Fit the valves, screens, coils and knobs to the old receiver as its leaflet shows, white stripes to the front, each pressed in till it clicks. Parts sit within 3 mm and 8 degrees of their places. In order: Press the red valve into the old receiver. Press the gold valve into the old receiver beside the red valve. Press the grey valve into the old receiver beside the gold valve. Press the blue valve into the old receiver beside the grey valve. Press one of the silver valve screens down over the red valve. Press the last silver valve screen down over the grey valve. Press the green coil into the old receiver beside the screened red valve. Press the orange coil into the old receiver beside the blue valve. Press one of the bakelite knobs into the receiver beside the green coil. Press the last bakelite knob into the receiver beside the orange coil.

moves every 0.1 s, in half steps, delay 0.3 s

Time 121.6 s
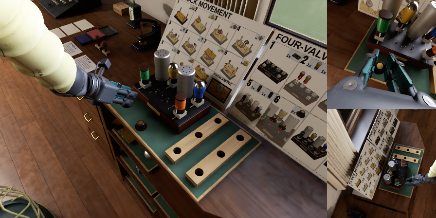C547 R470623383549571550571500430024e448486280

R577486533500504500500e491498531
R570502530e505514532
R552520522e519526522
R532528512501502498500
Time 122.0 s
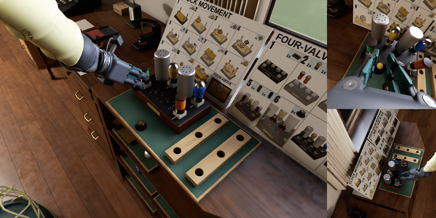C547 R484611389551571548569500428024e441480285

R513530505
R502522501
R498514499
R498508499
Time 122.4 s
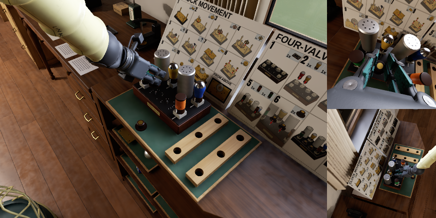C547 R494616393552571547568500426024e445485289

hold
hold
hold
hold
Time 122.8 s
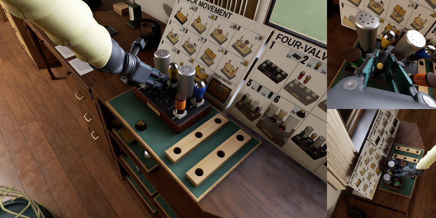C547 R494619393552571548568500426024e447488288

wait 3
R500500500
hold
hold
R498510499
R498520499501500503500
R497520501
R500514500
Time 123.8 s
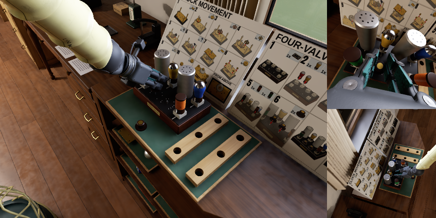C547 R494620393552571548568500426024e448488288

R498510499
R497510501
hold
R500502500
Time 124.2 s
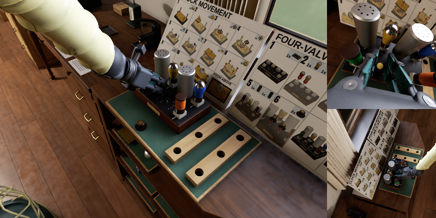C547 R494623393551571548568501426024e451492288

hold
hold
R500504500
R500510500
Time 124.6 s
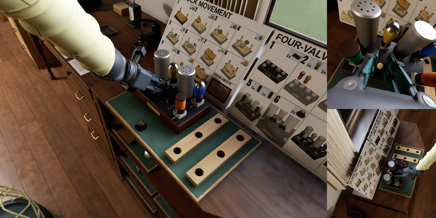C547 R494624393551571548568501426024e451492288

R500514500
R498512499
R498510499
hold
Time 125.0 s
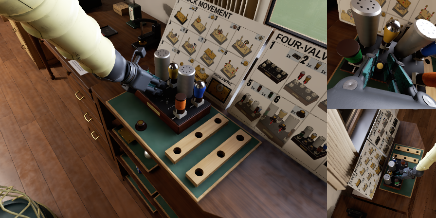C547 R494626393551571548568501426024e452494288

hold
R500506500
R500502500
R500500500
R500498500
R500498500500500500500
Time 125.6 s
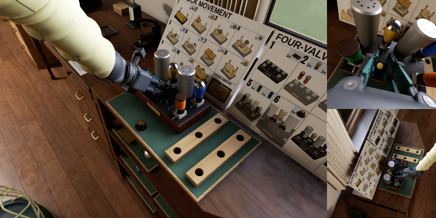C547 R494626393551571548568501427024e453494288

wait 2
R500498500500500500515
R500498500500500500513
hold
R498500499
R498492499
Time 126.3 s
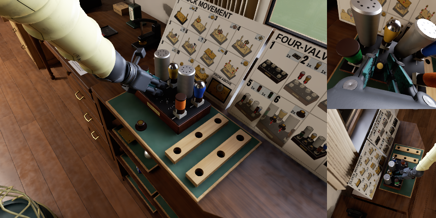C547 R494626393551571548568501427039e452494288

R498476499e482476502
R495466492e476468495
R485468477500502500500e479468481
R474480456
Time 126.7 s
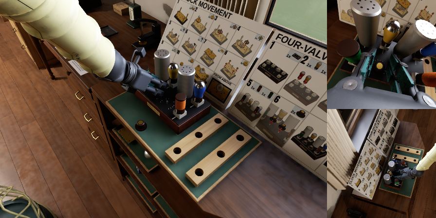C547 R494624393551571548568501427037e451492288

R466494436500504500500
R459506422500506500500
R453516416498506499500
R453524420498506499500e512506447
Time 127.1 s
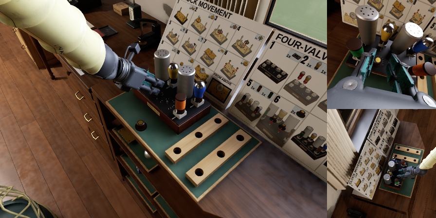C547 R489619384552571547567501425037e449487279

R458530431
R468532448499504502500
R479534464
R488532481
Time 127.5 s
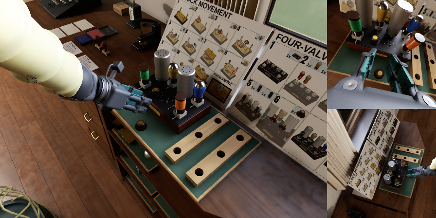C547 R479623367554571545564500423037e452489266

R496526494
R498516499498500499500
R500510500
R499506502
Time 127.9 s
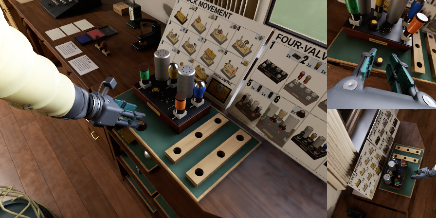C547 R476630362554571544563501422037e456494263

hold
hold
hold
R509510510500500500511
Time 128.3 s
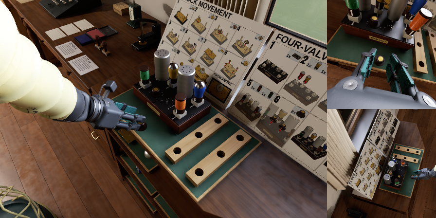C547 R476632362554572544563500422037e457495264

R521522519
R525526520e512520524
R518522515e509518521
R511514511e508516512
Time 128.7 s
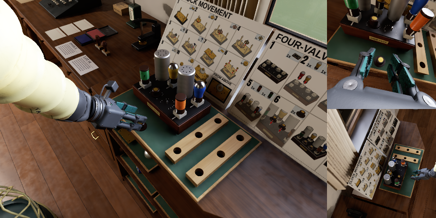C547 R478634364554572544563500422048e458497266

R506510507e507512505
Re504506501
R500502500
hold
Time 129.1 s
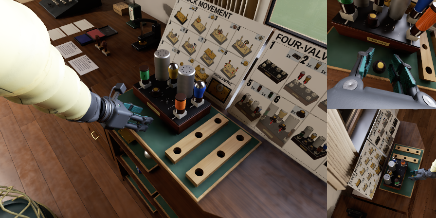C547 R481638367554572544563500422048e460501270

hold
R500500500500500500460
R500498500500500500460
R500498500500500500460
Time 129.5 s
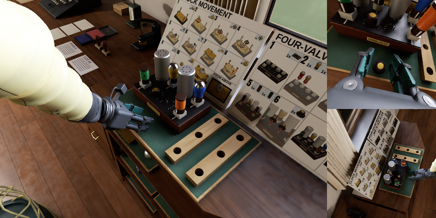C547 R481638367554572544563500422048e460501269

R500500500500500500475
hold
hold
hold
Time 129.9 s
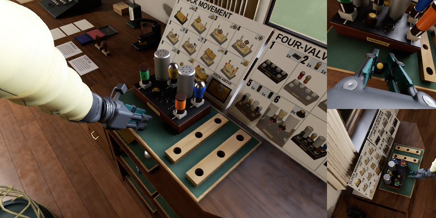C547 R482638367554572544563500422025e460501269

hold
R499484502
R503466503
R515448512
R530440522e462448509
R547436533e457444522
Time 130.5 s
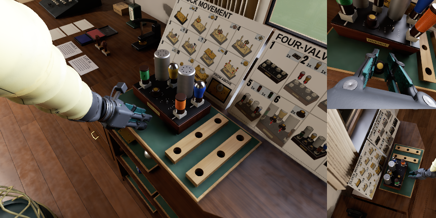C547 R482635367554572544563500422025e459498268

R558436539500502500500e458450531
R560442540e461458535
R554454537e467468537
R548468531
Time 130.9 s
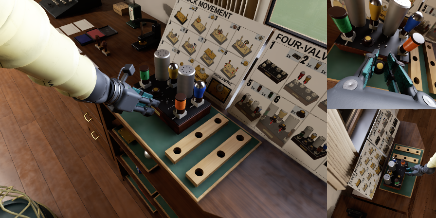C547 R491621373554572544562500422025e450487272

R540484526
R525504518
R514518509
R506522502
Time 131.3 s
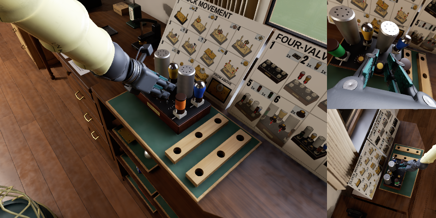C547 R502614380554572543562500422025e445483280

R500516500
R497510501
R497508501
hold
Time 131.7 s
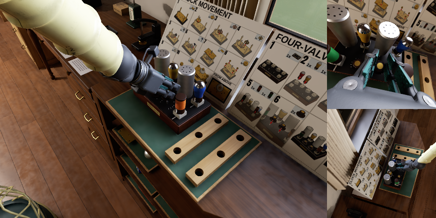C547 R504618381555572543562500422025e448487281

hold
hold
hold
hold
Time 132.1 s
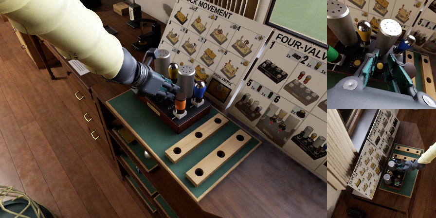C547 R504619381555572543562500422025e449488281

R500510500
R500518500
R500518500
R500512500
R498510499
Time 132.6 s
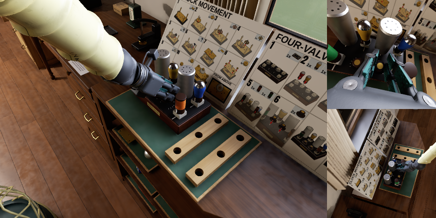C547 R504621381555572543562500422025e451489281

R497510501
hold
hold
R500498500
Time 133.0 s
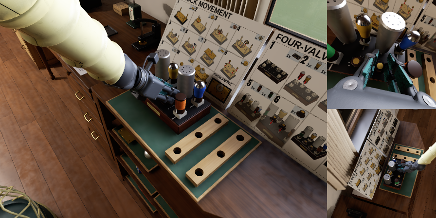C547 R504624381555572543562500422025e453492280

hold
hold
R500506500
R500510500
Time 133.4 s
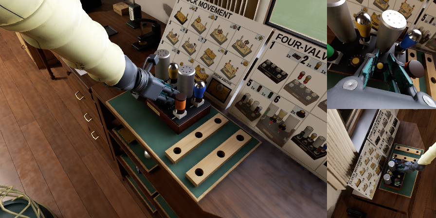C547 R504624381555572543562500422025e453492280

R500512500
R500512500
R500510500
hold
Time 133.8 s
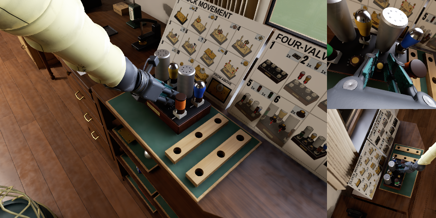C547 R504626381555572543562500422025e454493280

hold
R500506500
R500502500
R500500500e495494509
R500498500e495494509
hold
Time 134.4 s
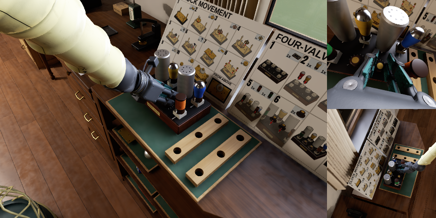C547 R504626381555572543562500422025e454494280

hold
R500498500500500500515
R500498500500500500513
hold
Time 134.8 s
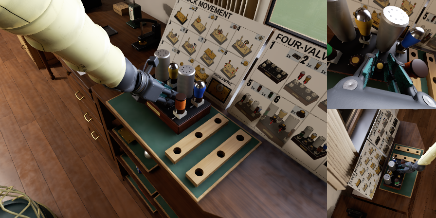C547 R504626381555572543562500422025e453493281

hold
R500490500
R500472500
R497450501
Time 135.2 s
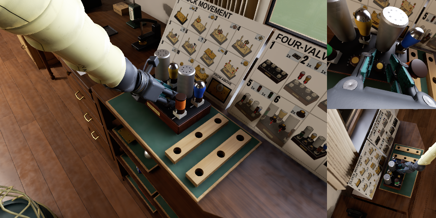C547 R504626381555572543562500422038e453493281

R497428501
R498410499
R496398499e411414516
R486396491e399410518
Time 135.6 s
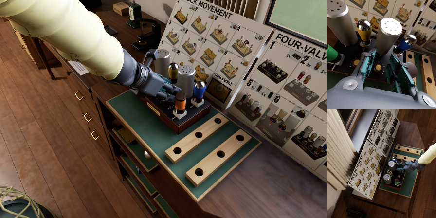C547 R504616381555571544562500422038e447485280

R473402481
R457416467
R443434453
R434450448
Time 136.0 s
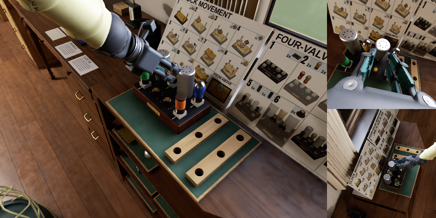C547 R501594379555571544562500422038e428467281

R432466449
R440478454e452470458
R454486463
R467492475
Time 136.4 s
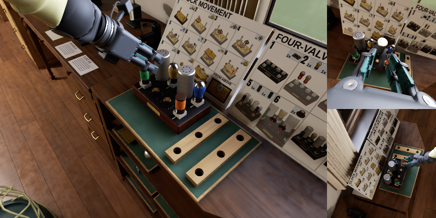C547 R487582368555571544562500422038e413456270

R478496485
R486498491
R491498495
R495498496
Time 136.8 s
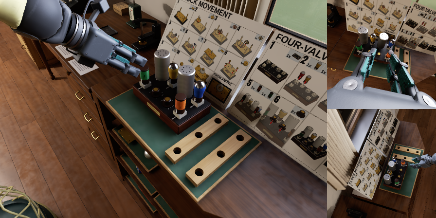C547 R479580362555571544562500422038e408452264

hold
hold
hold
R499498502500500500540
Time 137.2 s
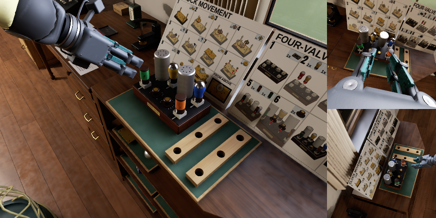C547 R478580361555572543562500422038e406452263

R499498502500500500540
R500500500500500500540
R500500500500500500540
R498500499500500500533
hold
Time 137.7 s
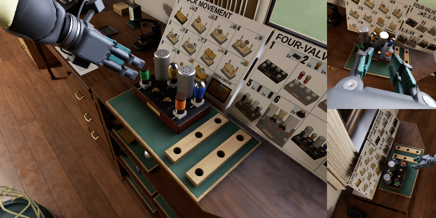C547 R478580361555572543562500422076e406452264

hold
hold
hold
hold
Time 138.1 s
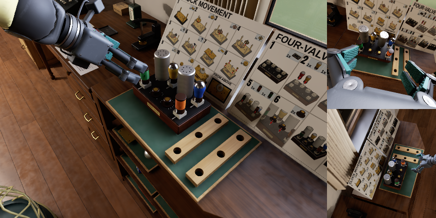C547 R478580361555572543562500422112e406452263

hold
hold
hold
hold
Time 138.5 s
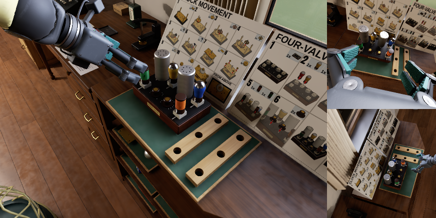C547 R478580361555572543562500422112e406452263

hold
hold
hold
hold
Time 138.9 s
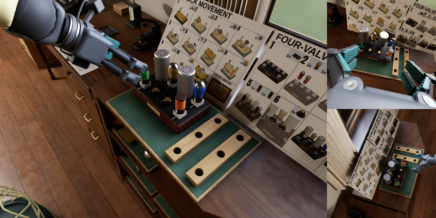C547 R478580361555572543562500422112e406452263

done
